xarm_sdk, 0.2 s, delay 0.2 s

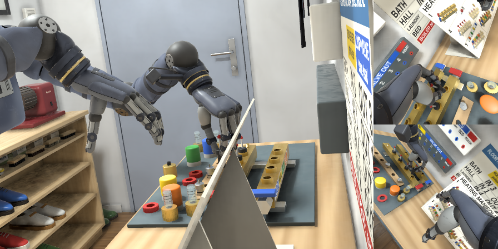R 458 -219 214, 0 0 -100, 98 20 0, 96, tips 15 -12 123, 21 106 124, 4 106 125, -13 107 122, -28 104 102. L 609 -31 131, -1 0 -100, -74 67 1, 13, tips 15 -32 124, 24 -61 125, 6 -60 126, -10 -41 57, -22 -41 52. Base. Camera 689 -990 399, -15 97 -21, 98 12 -14
right.set_servo_cartesian([458.3, -219.5, 214.0, 179.9, 0.0, 101.5])
right.set_gripper_position(850)
right.move_thumb(15.0, -12.0, 123.1)
right.move_index(21.1, 105.7, 124.2)
right.move_middle(4.0, 106.2, 125.3)
right.move_ring(-12.5, 106.7, 121.6)
right.move_little(-28.1, 104.4, 102.2)
left.set_servo_cartesian([609.0, -31.3, 131.3, 179.6, -0.2, -131.9])
left.set_gripper_position(118)
left.move_thumb(15.5, -32.2, 124.0)
left.move_index(23.5, -61.3, 125.4)
left.move_middle(6.1, -59.8, 125.5)
left.move_ring(-10.2, -41.3, 56.7)
left.move_little(-21.6, -40.9, 51.6)
base.move(0.0, 0.0, 0.0)

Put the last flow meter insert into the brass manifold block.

right.set_servo_cartesian([457.9, -218.4, 214.4, 179.9, 0.0, 101.6])
right.move_thumb(14.9, -11.9, 123.1)
left.set_servo_cartesian([616.0, -39.4, 113.4, 180.0, 0.0, -130.5])
left.set_gripper_position(5)
left.move_thumb(15.5, -41.5, 121.3)
left.move_index(22.6, -56.1, 123.3)
left.move_middle(5.5, -54.5, 123.3)
left.move_ring(-10.2, -43.3, 55.7)
left.move_little(-21.3, -41.4, 50.9)
